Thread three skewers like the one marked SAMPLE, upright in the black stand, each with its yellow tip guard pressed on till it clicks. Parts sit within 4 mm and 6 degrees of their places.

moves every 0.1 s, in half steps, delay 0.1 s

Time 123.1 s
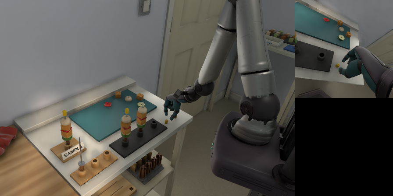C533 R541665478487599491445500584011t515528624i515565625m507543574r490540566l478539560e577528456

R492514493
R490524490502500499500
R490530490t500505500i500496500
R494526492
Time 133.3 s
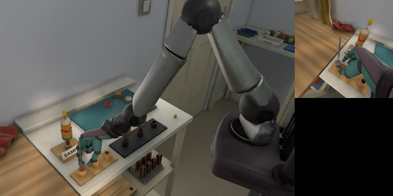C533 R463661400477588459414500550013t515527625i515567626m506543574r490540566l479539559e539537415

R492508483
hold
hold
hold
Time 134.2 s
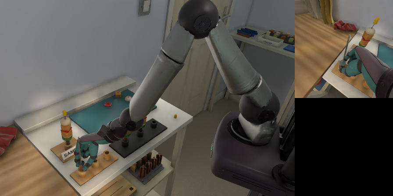C533 R461662397476588459414500550005t515532625i516560626m506543574r490540566l479539559e537539411

Rt500503499i500495498
Rt501508497i501492496m500500498r500500498l500500499
Rt501513495i502489495m500500497r500500497l500500497
Rm500500497r500500497l501500497
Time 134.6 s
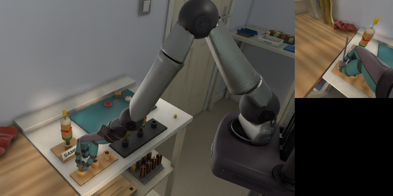C533 R461662397476588459414500550003t515533625i516557626m506544574r490540566l479539559e537539411

Rm500500497r500500497l501501497
Rm500500497r500500497
Rm500500497r500500497l500500498
Rm500500497r500500497l500500498
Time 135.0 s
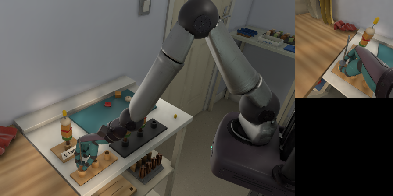C533 R461662397476588459414500550002t515534624i517558626m506544570r490540561l479540555e537539411

hold
Rm500500497r500501497l500501498
R501490502
R501480502t502511497m500500497l500501498
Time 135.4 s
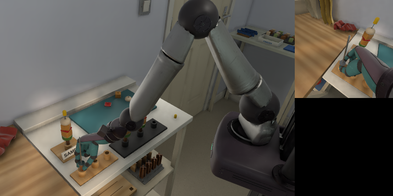C533 R461662397476588459414500550002t515534624i517558626m507544566r491541558l479540553e537539411

R503466500r499501499
R503454500
R503444500m500501499r499501499l500501499
R505440503
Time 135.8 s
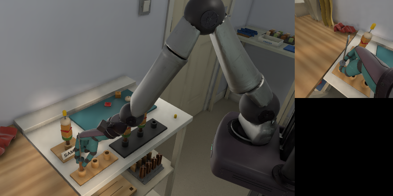C533 R461657397476588459414500550002t515534624i517558626m507544564r490542556l478541551e540536411

R524434511500502500500
R546430522500506500500
R572426535500508500500
R588426542500510500500
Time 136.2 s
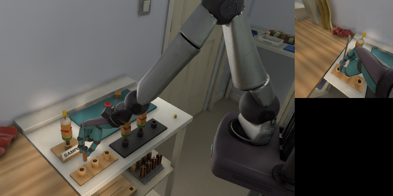C533 R467644400475588460415500553002t515534624i517558626m507545563r490542556l478542551e554526411

R601432552500514500500
R609438559500516500500
R614448565500518500500
R616456571500518500500
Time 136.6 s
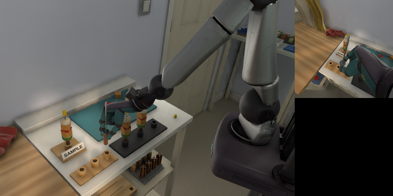C533 R482634408472588462419500559002t515534624i517558626m507545563r490542556l478542551e569519412

R614470578500520500500
R612482585500522500500
R607496592500522500500
R602508598499522498500
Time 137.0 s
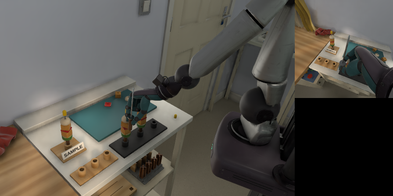C533 R502629422467588466427499569002t515534624i517558626m507545563r490542556l478542551e590514414

R595522603499520498500
R587534605499520498500
R575548607500518500500
R563558608502518499500
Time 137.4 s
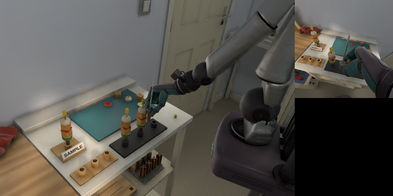C533 R517633440463588469436500577002t515534624i517558626m507545563r490542556l478542551e597514413

R552566607502516499500
R541570606502514499500e370532578
R532570597500512500500
R525566585500510500500
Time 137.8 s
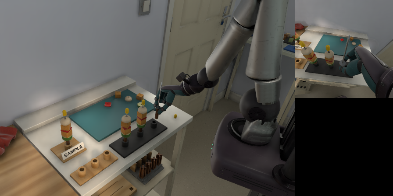C533 R526644458461588473443500582002t515534624i517558626m507545563r490542556l478542551e580516423

R516550564500508500500
R509534544
R505518522
hold
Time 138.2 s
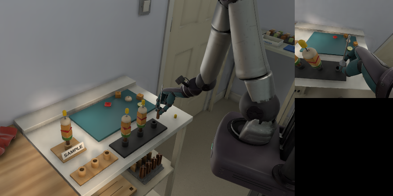C533 R528653469460588474447500585002t515534624i517558626m507545563r490542556l478542551e564524436

hold
R503498500
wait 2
R495500494
R487500487
